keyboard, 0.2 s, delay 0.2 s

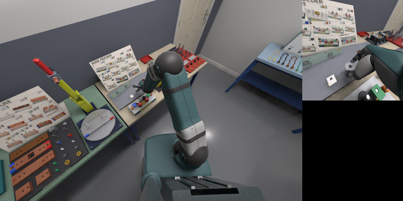R -121 703 576, -52 85 9, 16 0 99, 18, tips 15 24 124, 15 69 125, 7 45 63. Base. Head -2 57. Camera 804, 0 84 54, 100 0 0

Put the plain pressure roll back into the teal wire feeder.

> d23 f1 s23 e2 x15
